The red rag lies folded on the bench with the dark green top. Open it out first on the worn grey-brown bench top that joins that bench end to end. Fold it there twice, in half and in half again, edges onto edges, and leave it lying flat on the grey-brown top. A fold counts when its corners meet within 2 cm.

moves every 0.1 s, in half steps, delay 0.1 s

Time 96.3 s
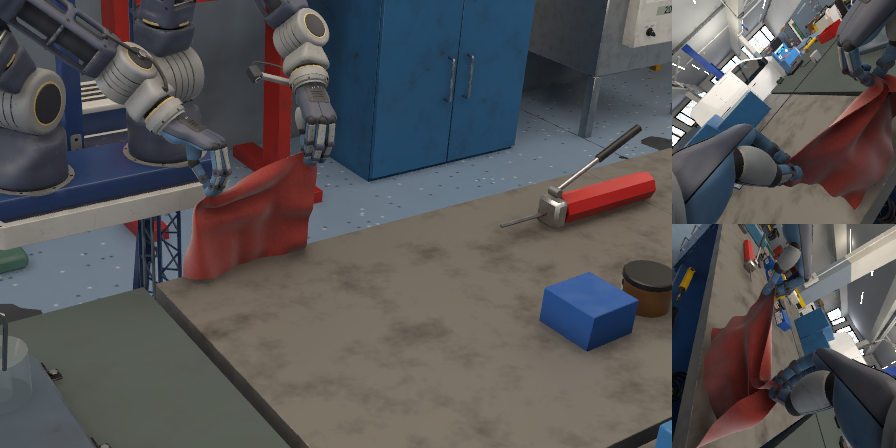C528 R461673600515596478595480478000t514537602i518547605m503546605r490541602e361590605 L498667622498598481463517591000t513467606i515459605m505459606r490462602e445570687

R520562462506510503500 L529562450520494500500
R524554460504510502500 L533560447520496502500
R528546456504508502500 L535556443518496504500
R528542454504508500500 L537552443518496504500
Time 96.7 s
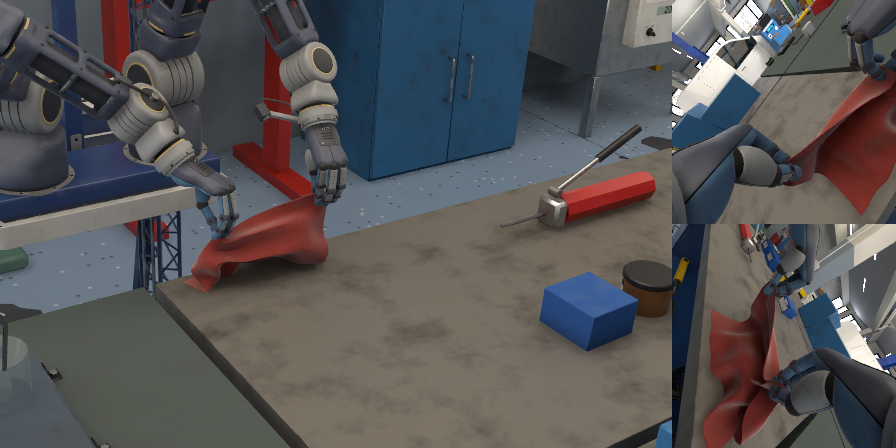C528 R466685592513597481594482471000t514537602i518547605m503546605r490541602e368601592 L505681612498600495460503591000t513467606i515459605m505459606r490462602e457577673

R530538453504508500500 L537550441518498504500
R531536451502506502500 L538548439518498506500
R533534447502504502500 L540546439517498508500
R535532445504504502500 L539542441515498507500
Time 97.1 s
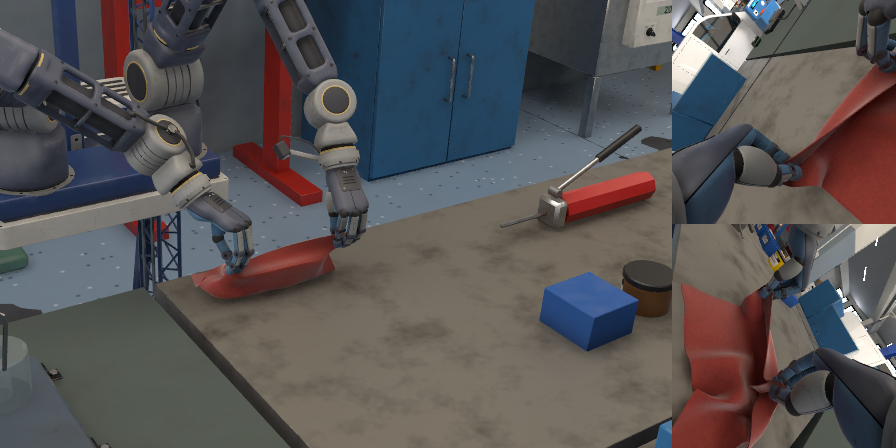C528 R473694581511598483593484466000t514537602i518547605m503546605r490541602e375610586 L513692599493599509458489590000t513467606i515459605m505459606r490462602e462589653

R533530451 L535538447513500507500
R526526460502502500500e531522491 L528530456511500507500
R517520471 L521522468511500507500
R512516481 L514516479508500505500
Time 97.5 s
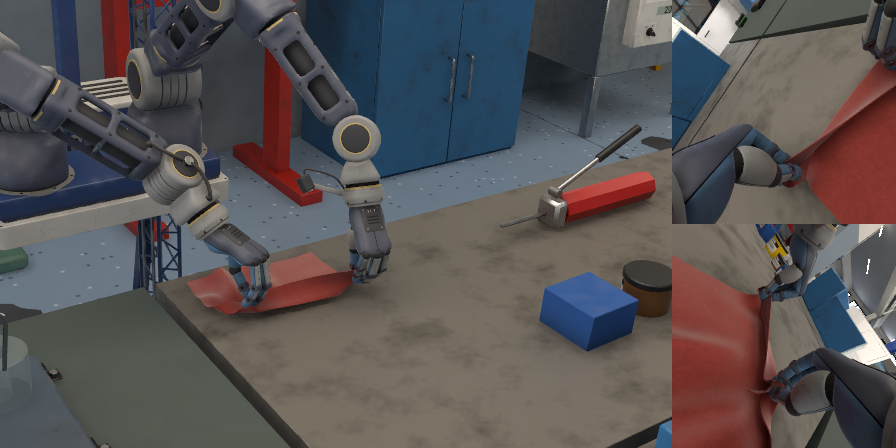C528 R479701571510598486592486464000t513537602i518547605m503546605r490541602e381615584 L520700588488597519459478588000t513467606i515459605m505459606r490462602e464602639

R505510488 L507510491504500502500
hold
Ri499489496 L500498502
hold
